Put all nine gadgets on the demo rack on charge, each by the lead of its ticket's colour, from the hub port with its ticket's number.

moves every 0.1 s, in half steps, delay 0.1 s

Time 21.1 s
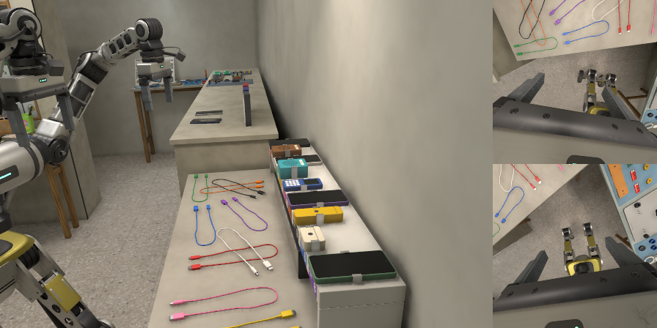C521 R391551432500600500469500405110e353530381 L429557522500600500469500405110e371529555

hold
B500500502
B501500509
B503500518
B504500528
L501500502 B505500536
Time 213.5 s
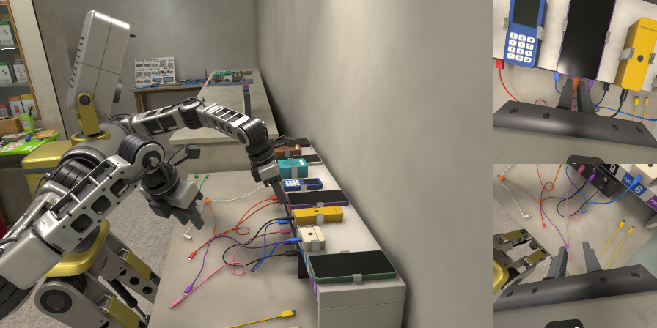C521 R464599417525588539584500447030e400587359 L518617471535594502505500400011e455565527

hold
L511500501
L507500502
L504500501
L501500502
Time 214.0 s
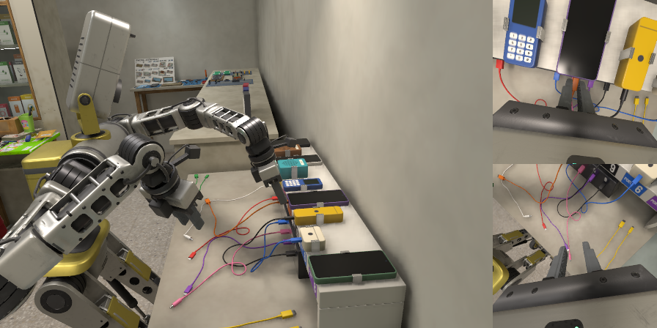C521 R464600417525588539584500447030e400587359 L518617471536593502505500400011e455565528

L500500500
hold
hold
L500500500500500500517
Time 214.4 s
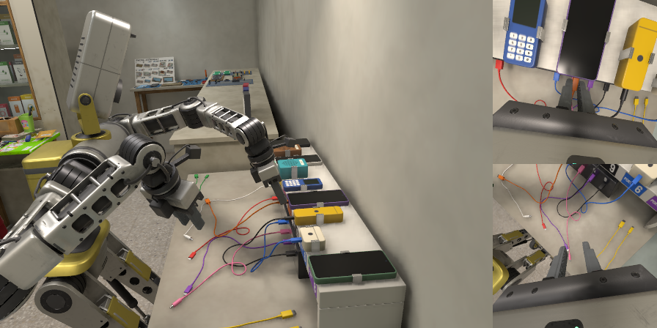C521 R465600417525588539584500447030e400587359 L518617471537593502505500400011e456565528

hold
hold
hold
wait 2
R501500508502498499500 L496490501
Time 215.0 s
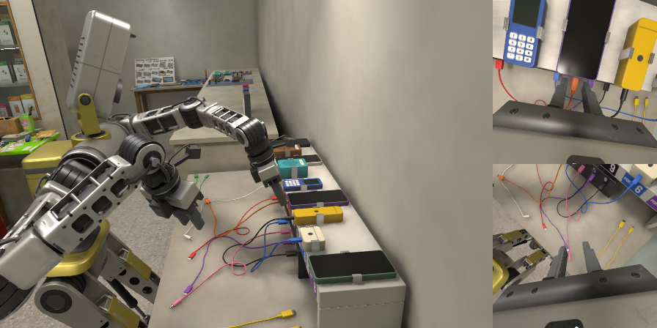C521 R465600417525588539584500447030e400587359 L517617471537593502505500400028e455565528

R497502518502494499500 L492478501
R496502533502486499500 L482462504501500497500e492468509
R495502548502480499500 L473450509501498497500
R492500564504476499500 L461454536499490498500
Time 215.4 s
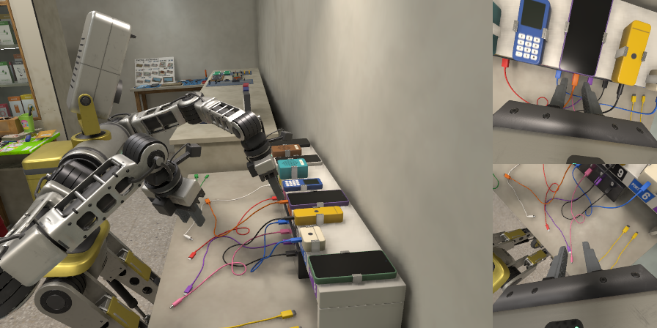C521 R464600425521588543590500456030e403584359 L513609472538592502506500400028e454559531

R491498573504474499500 L454466566499484498500
R492498577504472499500 L457476586501482497500
R494498576504474499500e540448512 L462482589500480500500e485466583
R496502575504474499500 L464488588500478500500
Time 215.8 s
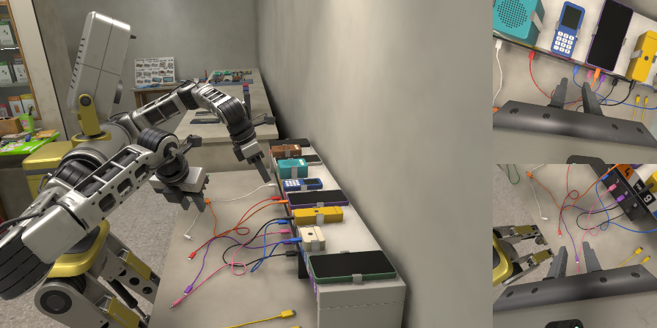C521 R463600440513587548596501473030e411575361 L505604487539592507518500402028e452551549

R496504577506474498500 L465490590500476500500
R496508577506474500500 L463494590502476499500
R498510575504474499500e553450531 L463496590502476499500
R497510573504474499500 L458500590502474499500
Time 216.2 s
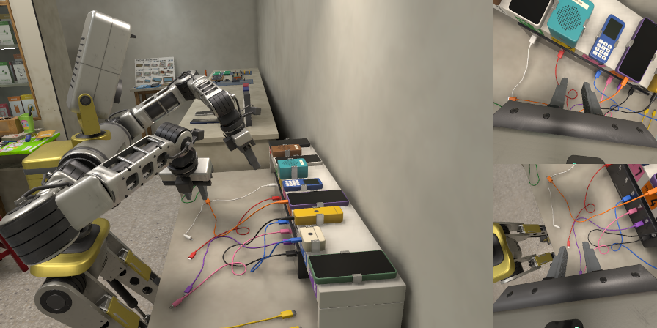C521 R462601456504585552600500492030e422564366 L498602507538591514534500406028e447548565

R495510573504476499500 L456502589502474499500e463488567
R495514573506476500500 L456506589502474499500
R495516573506476500500 L455506587501474497500
R497518573504478501500e558474554 L457508586503472497500
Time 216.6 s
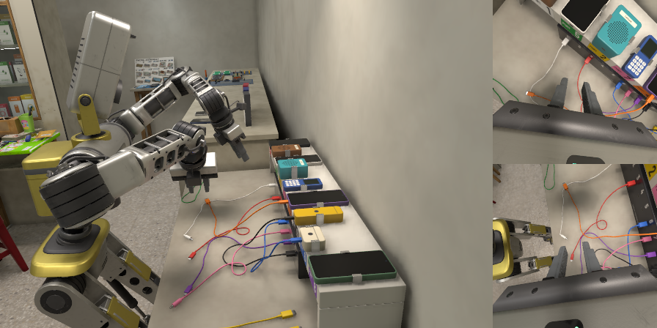C521 R461605474493583555599500512030e435557376 L487603528537590523554499416028e439547579

R499518572504480501500 L456510584503472497500
R500520570504482499500 L455512585504472499500e457502554
R500522570504484499500 L455514585504472499500
R498522570504486501500 L453514585503470497500
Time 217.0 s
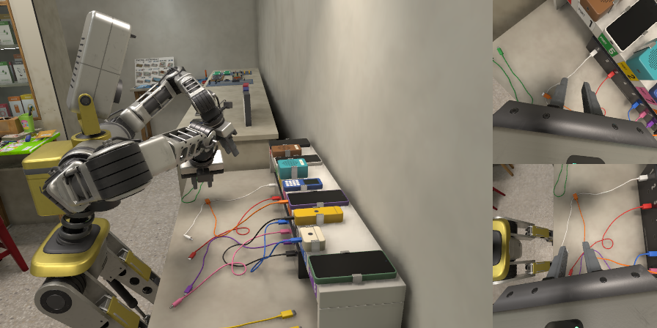C521 R461609487487582555597500524030e447553388 L479606544533589531568500427028e430548592

R498524570503490501500 L451516586503470497500
R496522571503492501500e539494567 L451518586504470499500
R494522571 L453520585504468499500
R496524569502498499500 L452524584504468499500e447526543
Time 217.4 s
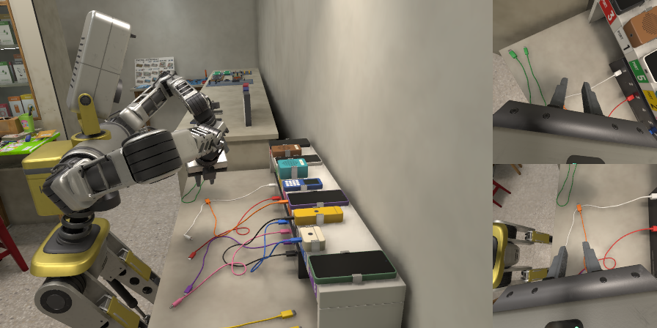C521 R460614502482581556595501530030e456553402 L469609562527588539583500444028e419553603

R495526567504500499500 L451528580504468499500
R492532564 L448530578502466499500
R490536565503500501500 L446532579503464501500
R489540563503500501500 L447532575503462501500
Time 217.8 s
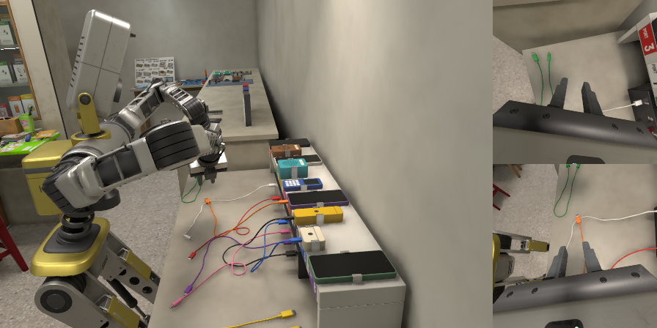C521 R459621518481580557595500531030e462555416 L457617582515587547595500469028e407562612

R491542560e514510567 L447534568502462499500
R492544558502502499500 L446544565502464499500
R491544556 L446556560500464500500
R491544554 L452566552501464502500
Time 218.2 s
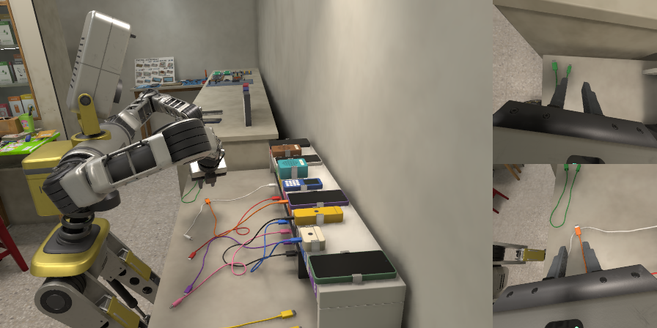C521 R457631530482579558595500530030e465558431 L446627595502587550600500496028e394574617

R491544554503502501500e504520562 L454570545501464502500
R491542549 L458566539500468500500
R493538542 L465556535500474500500
R493528530 L474540523502482499500
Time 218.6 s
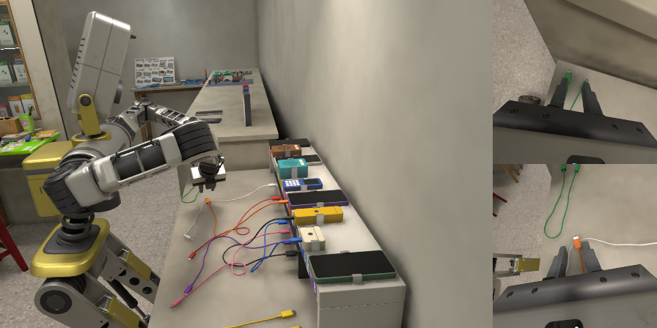C521 R455639540482579559596500529030e466563443 L438639603492587549599500516028e386581618

R496518518 L484524514502488499500
R499508509 L493510504
hold
hold
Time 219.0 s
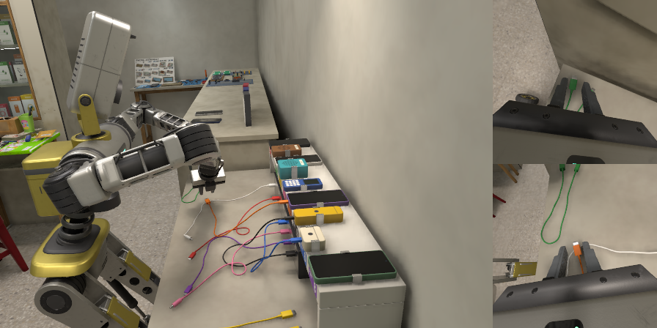C521 R455641542482579559596500529030e466564446 L436642604489586549598500522028e384583618

hold
L500500500
hold
hold
R501500497
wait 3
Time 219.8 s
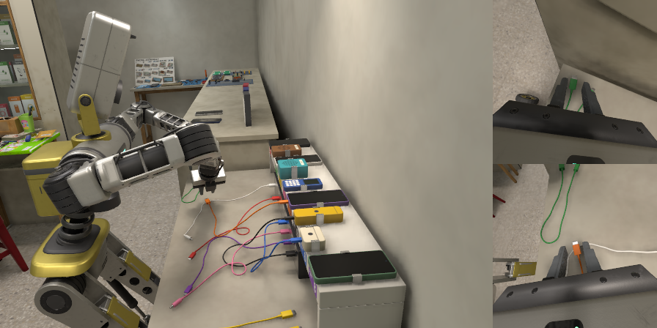C521 R455641542482579559596500529030e466564445 L436642604489586549598500522028e384583618

R499506503500500500493 L500504500
R499512503497498499500 L500510500
R499522503495498497500 L500520500
R499528503492496496500 L501526502
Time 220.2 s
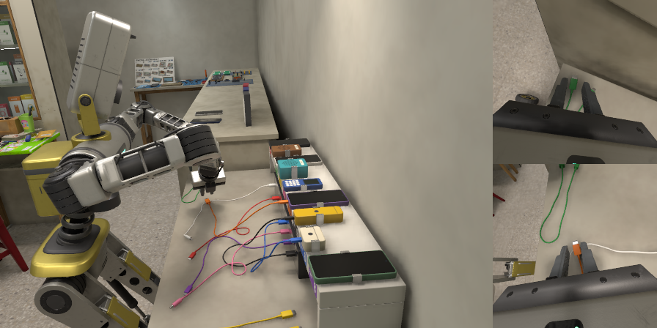C521 R455644542482580557595500530023e466565447 L436645604489586549598500522028e385583618

R499532503492496496500 L499530503498500501500
R501530502493496498500 L498530501
R498524501493498498500 L499524498
R499514503496498499500 L502516499
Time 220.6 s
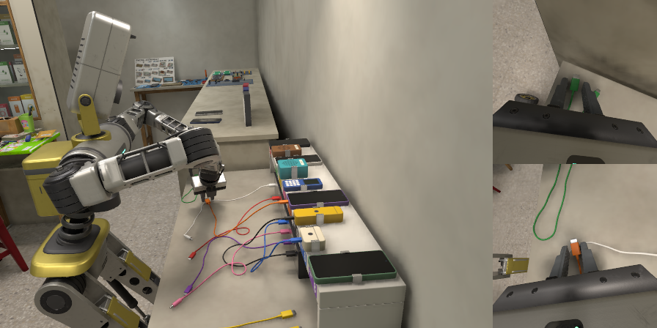C521 R454650543482583552595500533023e466568451 L436651604489587549598500521028e386583618

R499506503 L500508500
hold
hold
hold
R500500500499500498477 L500500500500500500472
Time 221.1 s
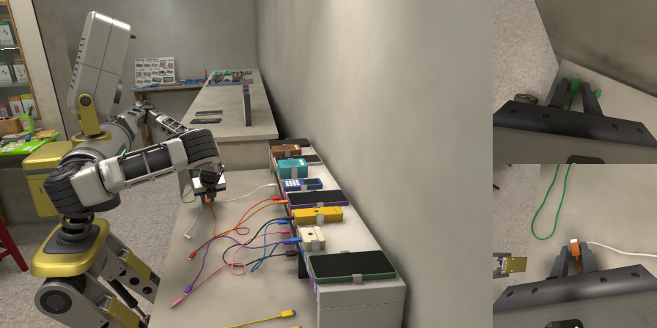C521 R454651543482584552594500533023e466569452 L436652604489587549598500521028e386583618

hold
R500500500500500500500
hold
hold
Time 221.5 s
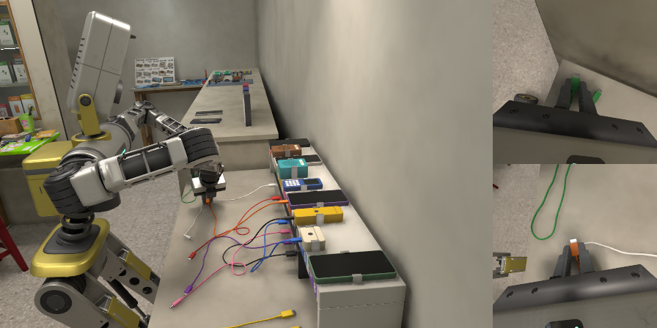C521 R454651543482584552594500533015e466569452 L436652604489587549598500521015e386583618

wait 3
R500492500
R502482499500502500500
R503464497498504501500
R503448495498508501500
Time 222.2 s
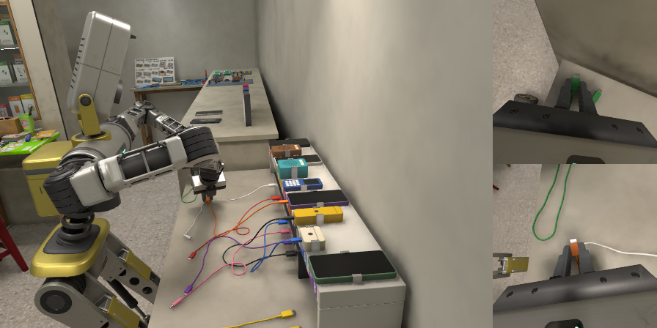C521 R455645542483584551595500531015e465566451 L436652604489587549598500522015e386583618

R508430491497512499500e487440485
R514420485497518499500
R522428478496526501500
R528446472496532501500
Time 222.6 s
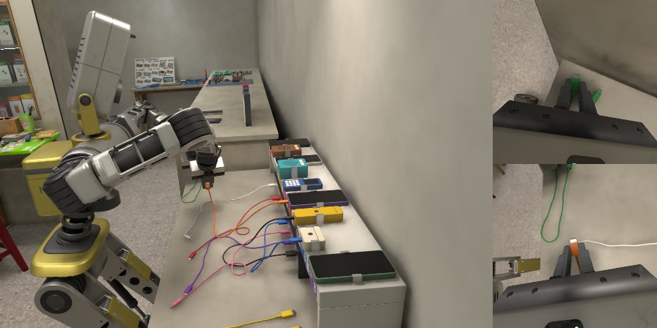C521 R458631539490585552598500519015e462553446 L436652604489587549598500522015e387582618

R530460469498536501500e465430484
R529470467497538499500
R529476467497538499500
R531480466498538501500
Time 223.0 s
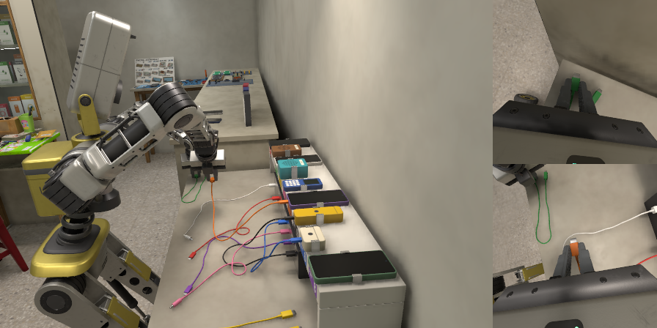C521 R464624532505586551600500491015e454538444 L436652604489587549598500521015e386583618

R534484468498538501500
R534486470498538501500
R533488472497538499500
R535490472497538499500
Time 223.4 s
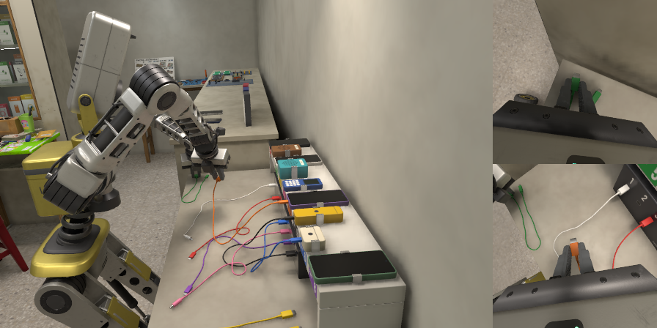C521 R472621525520586546592500460015e446529445 L436652604489587549598500522015e386583618

R535494472500538500500
R535496473500538500500
R538498475498536501500
R539502477498536501500e484494520
